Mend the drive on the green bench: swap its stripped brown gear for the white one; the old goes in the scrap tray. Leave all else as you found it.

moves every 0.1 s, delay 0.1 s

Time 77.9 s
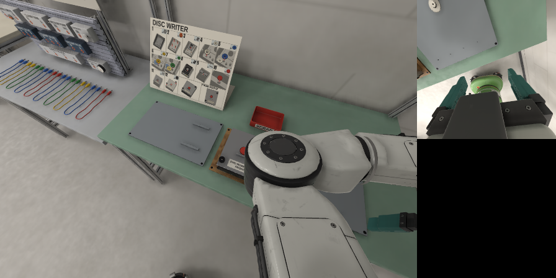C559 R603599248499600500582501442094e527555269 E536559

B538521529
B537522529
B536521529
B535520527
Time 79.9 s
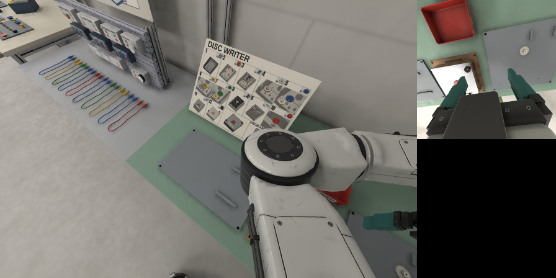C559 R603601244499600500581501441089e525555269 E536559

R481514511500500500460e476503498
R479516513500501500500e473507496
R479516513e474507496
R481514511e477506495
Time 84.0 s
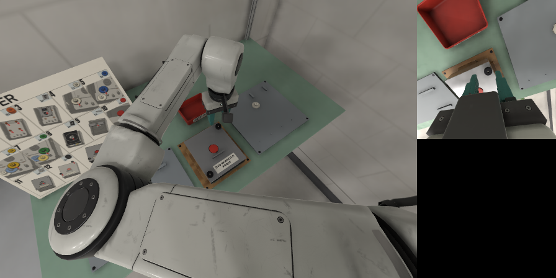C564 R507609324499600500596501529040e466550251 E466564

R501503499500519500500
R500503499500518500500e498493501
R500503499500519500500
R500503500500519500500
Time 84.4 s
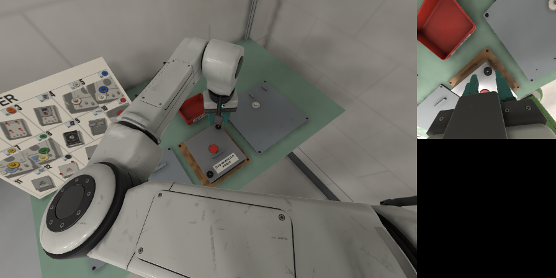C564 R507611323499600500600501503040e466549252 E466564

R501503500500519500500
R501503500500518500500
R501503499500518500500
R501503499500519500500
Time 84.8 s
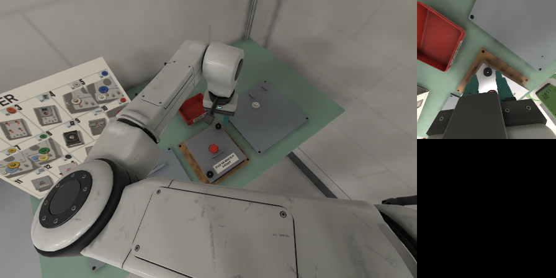C564 R507612323499600500597501475040e465547252 E466564

R501503500500519500500
R500503500500519500500e498494502
R500503500500519500500e498493502
R501503499500518500500e499495501
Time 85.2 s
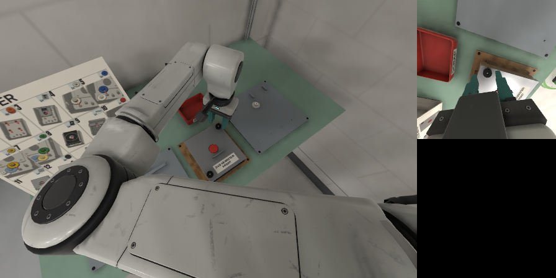C564 R507613323499600500586501450040e465545253 E466564

R501502499500518500500e499496501
R501502499500517500500e499497501
R501502500500515500500e499497501
R501502500500513500500e500497501
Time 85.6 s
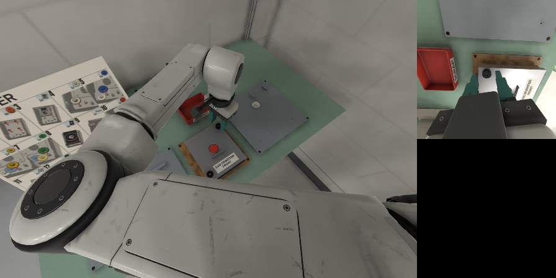C564 R508614322499600500571501430040e464543253 E466564

R501502500500511500500e500498501
R501502500500509500500e499498500
R500501500500508500500
R500500499500506500500
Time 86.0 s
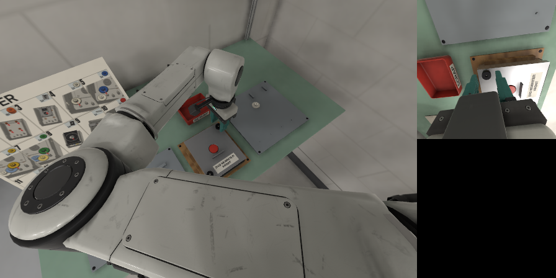C564 R508616322499600500559501420040e464543254 E466564

R501500499500504500500
hold
R500500500500501500500
hold
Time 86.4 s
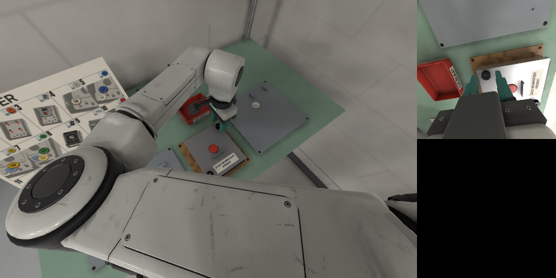C564 R508616322499600500555500416040e464542254 E466564

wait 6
R499502500500500500492
R499506501
R499509501
R501510501
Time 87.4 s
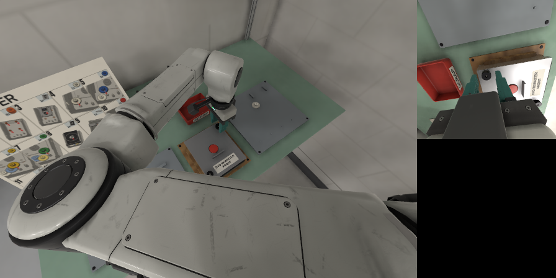C564 R507617322499600500555500416040e464543254 E466564

R501509500
R501507500
R500504500
hold
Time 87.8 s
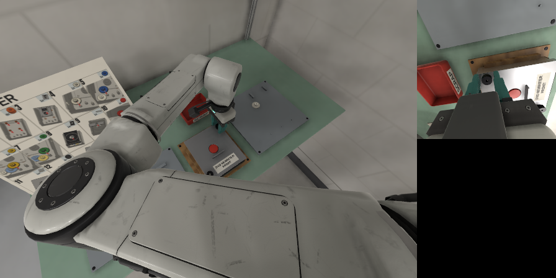C564 R508621323500600500555500416032e465545254 E466564

hold
R500500500500500500496
hold
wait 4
R500500500500500500496
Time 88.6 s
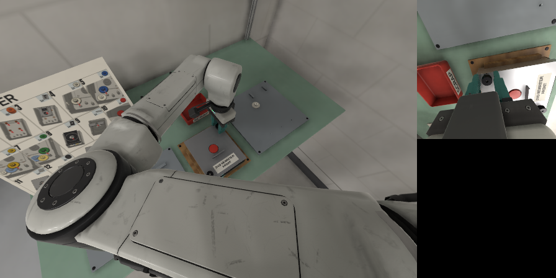C564 R508621323500600500555501416029e465545254 E466564

hold
R500500499500500500496
hold
R500500500500500500496
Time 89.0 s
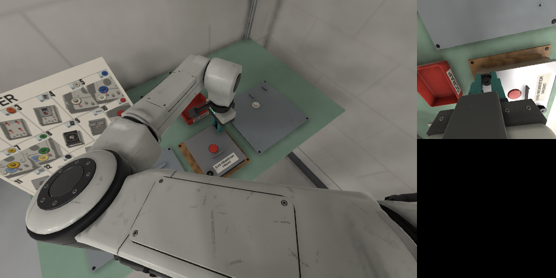C564 R508621323500600500555501416022e465545254 E466564

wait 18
R500500500500496500500
R500500500500490500500
R500500500500486500500
R500500500500484500500
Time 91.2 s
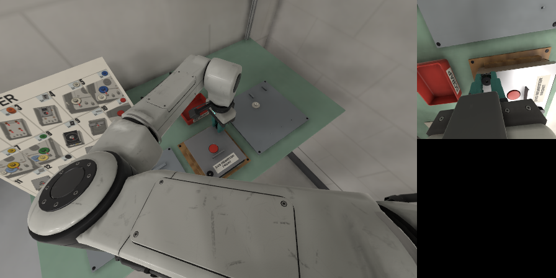C564 R508621323500600500560501420021e465546254 E466564

R500500500500483500500
R500500500500483500500
R500500500500484500500
R500500500500484500500
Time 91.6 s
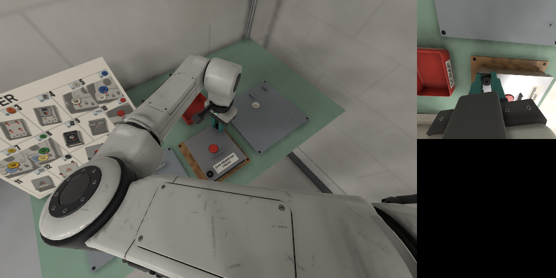C564 R508621323499600500577501436021e466548253 E466564

R501500500500484500500
R501500500500484500500
R500500500500484500500
R500500499500484500500
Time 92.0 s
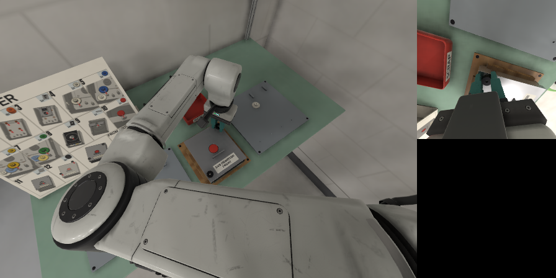C564 R508621323499600500589501455021e467551252 E466564

R500500499500484500500
R501500499500484500500
R500500500500484500500
R500500500500484500500
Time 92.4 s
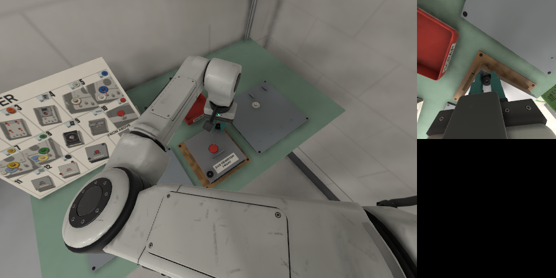C564 R508621323499600500597501477021e467554251 E466564

R500500500500484500500
R500500500500484500500
R500500500500488500500
R500500500500494500500
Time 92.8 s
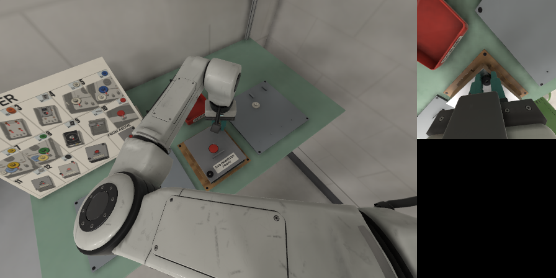C564 R508621323499600500600501501021e469557250 E466564

hold
hold
R500500500500498500500
R500500500500485500500
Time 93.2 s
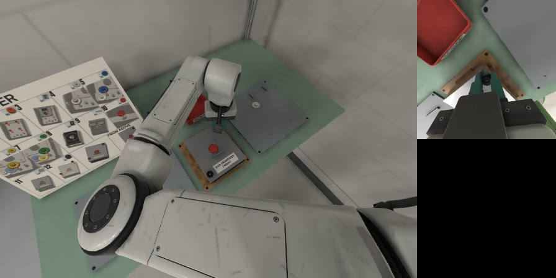C564 R508621323499600500600501506021e469558250 E466564

R500500500500471500500
R500499500500464500500
R500499500500463500500
R501499500500463500500
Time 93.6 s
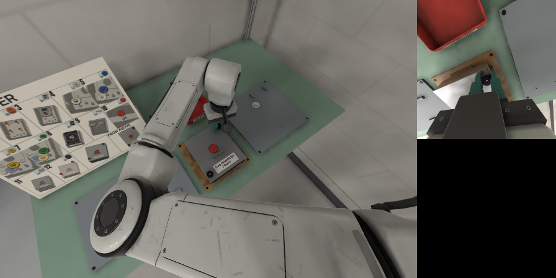C564 R508621323499600499592501539021e471562249 E466564

R501499500500462500500
R500500499500462500500
R500500499500463500500
R500500499500463500500
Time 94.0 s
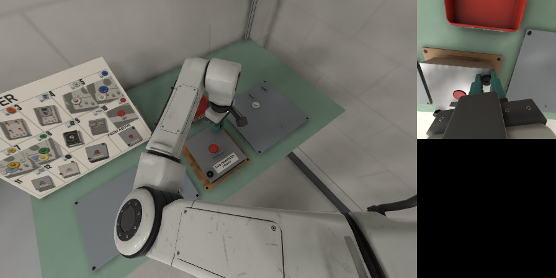C564 R508621323500600499559501581021e475570247 E466564

R500499500500462500500
R500499500500462500500
R500499500501463500500
R500499500501463500500
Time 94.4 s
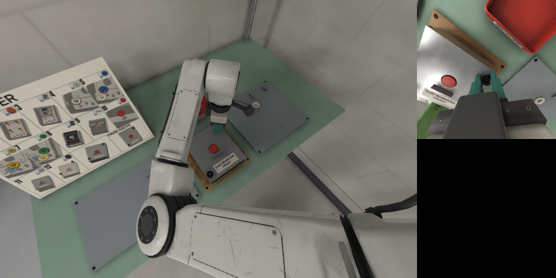C564 R507621323500600499508501600021e480577246 E466564

R500500500500462500500
R500500500500462500500
R500500500500463500500
R500500499500463500500
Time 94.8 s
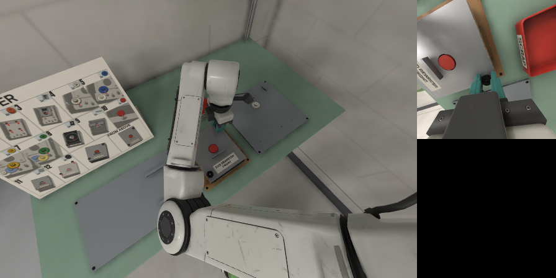C564 R507621323500600499456501590021e487585246 E466564

R500500499500465500500
R500500499500477500500
hold
R500500500
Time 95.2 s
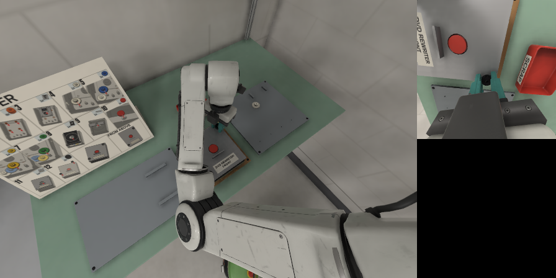C564 R507621323501600500420501560021e494592246 E466564

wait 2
R500499500500500500500
hold
Re494494499
R500500500e497498500
hold
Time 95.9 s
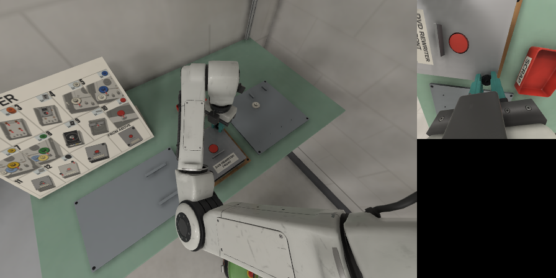C564 R507621323501600500420501559021e493591246 E466564

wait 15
R500500500500500500514
R500500500500500500513
hold
hold
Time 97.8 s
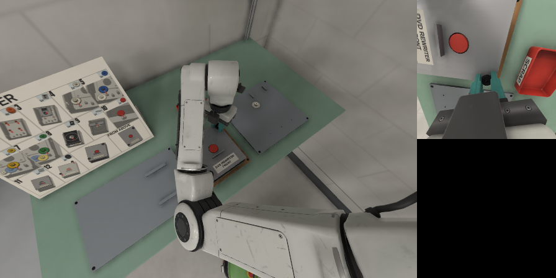C564 R507621323501600500420501559021e493591246 E466564

hold
hold
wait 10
R501499500e497497500
Re496497500
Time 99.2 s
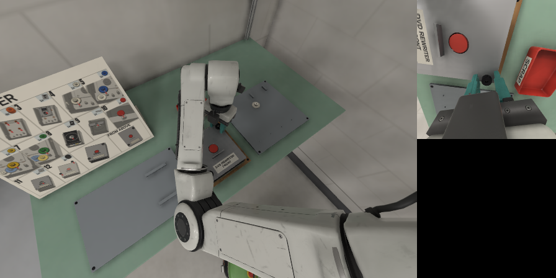C564 R507621323501600500420501559034e493591246 E466564

hold
hold
hold
R500500500500506500500
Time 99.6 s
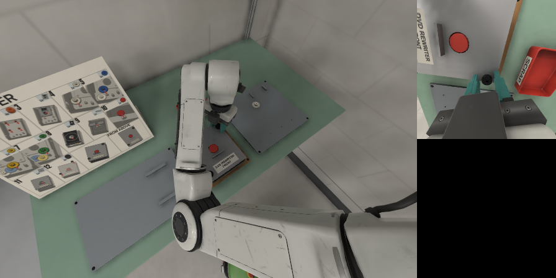C564 R507620323501600500420501559034e492590246 E466564

R500500500500518500500
R500500499500528500500
R500500499500532500500
R500500500500532500500
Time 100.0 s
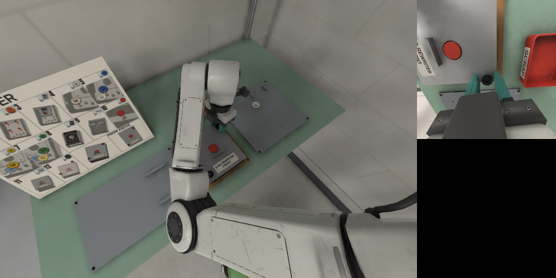C564 R507621323500600499439501580034e490588246 E466564

R500500501500532500500
R500499501500532500500
R500499500500532500500
R500500499500532500500
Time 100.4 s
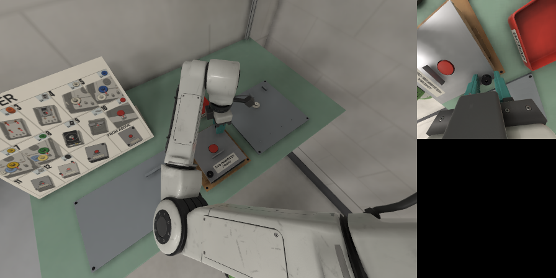C564 R507620323500600499482501598034e485583246 E466564

R500500499500532500500
R500500500500532500500
R501499500500532499500
R500499500500532500500
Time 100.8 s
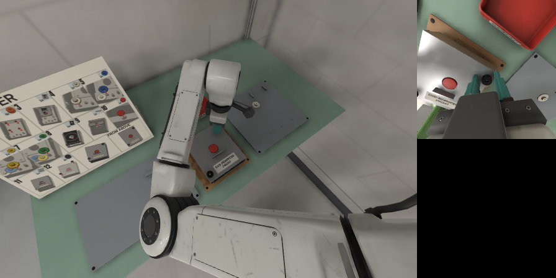C564 R507621323500600499528501596034e480578246 E466564

R500500500500532500500
R500500500500532500500
R500500500500532500500
R500500500500532500500
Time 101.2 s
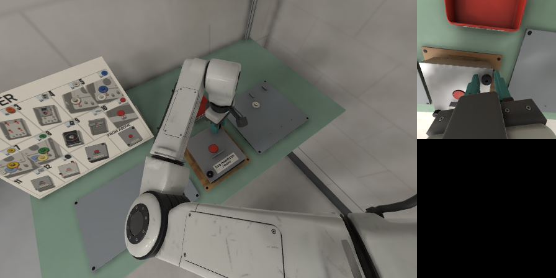C564 R508621323499600500568501573034e476572247 E466564

R501499500500532500500
R500499500500532500500
R500500500500532500500
R500500500500532500500
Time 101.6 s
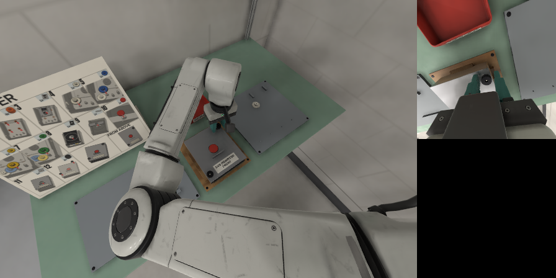C564 R508621323499600500594501535034e473567248 E466564

R500500500500532500500
R500499500500532500500
R500499500500532500500
R500500500500532500500
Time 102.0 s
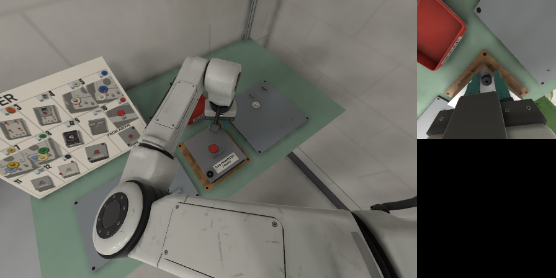C564 R508620323499600500599501489034e471562249 E466564

R500500500500532500500
R500499500500532500500
R500499499500526500500
R500500499500514500500
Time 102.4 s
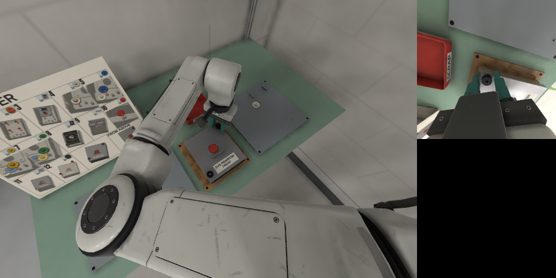C564 R508620323499600501584501446034e469557250 E466564

hold
hold
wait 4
R500499501500500500496
hold
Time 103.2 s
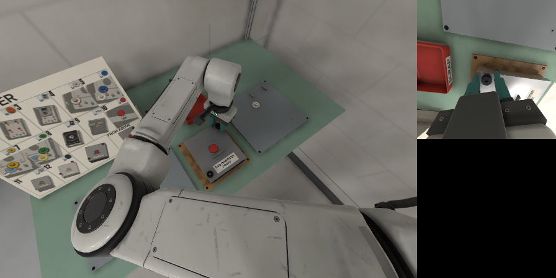C564 R507621322499600500580501440034e468556250 E466564

hold
R500500499500500500496
hold
R501500500500500500496
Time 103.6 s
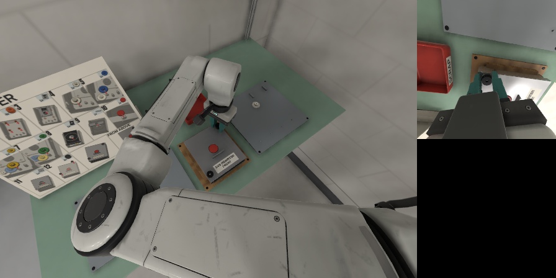C564 R507620322499600500580501440026e468556250 E466564

hold
R500500500500500500496
hold
R500500500500500500496
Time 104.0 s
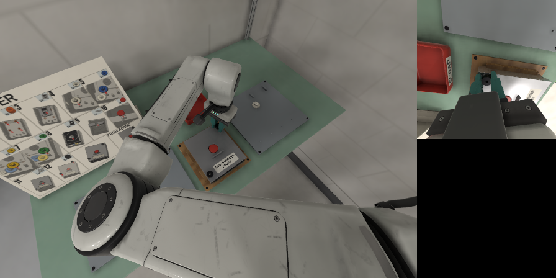C564 R508621323499600500580501440021e468556250 E466564

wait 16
R500500500500492500500
R500499500500477500500
R500499500500464500500
R500499500500459500500
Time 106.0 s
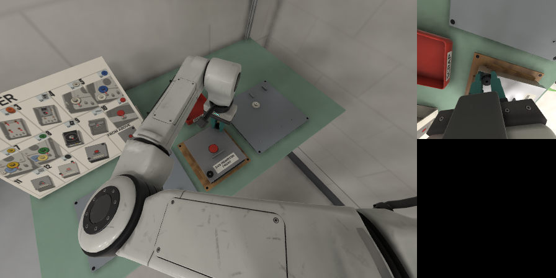C564 R508621323499600500591501459021e469558250 E466564

R500499499500459500500
R500499499500459500500
R500499499500458500500
R500500500500458500500
